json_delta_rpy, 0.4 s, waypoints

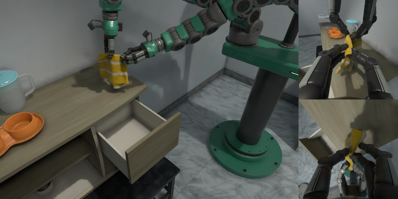R 818 -449 986, 13 -4 -99, -52 -86 -3, 8, tips 0 -5 144, 12 32 146, -12 8 148. L 768 -423 962, 87 -45 -20, -46 -89 1, 0, tips 0 8 146, 12 -7 147, -12 -7 147. Camera 1279 233 1407, -55 -55 -64, -70 72 -2

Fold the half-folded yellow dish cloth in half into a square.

{"right": {"position": {"x": 4.4, "y": 4.2, "z": -2.0}, "rotation": {"roll": -1.7, "pitch": 0.7, "yaw": 11.6}, "grip": 0.00, "thumb": {"thumb_x": 0.0, "thumb_y": 8.2, "thumb_z": -4.1}, "index": {"index_x": 0.0, "index_y": 0.1, "index_z": 0.0}, "middle": {"middle_x": 0.0, "middle_y": -13.2, "middle_z": -5.1}}, "left": {"position": {"x": 4.4, "y": 9.9, "z": 8.0}, "rotation": {"roll": 4.3, "pitch": 10.3, "yaw": -5.9}, "thumb": {"thumb_x": 0.0, "thumb_y": -19.6, "thumb_z": -10.2}, "index": {"index_x": 0.0, "index_y": 15.8, "index_z": -7.3}, "middle": {"middle_x": 0.0, "middle_y": 15.3, "middle_z": -7.2}}}
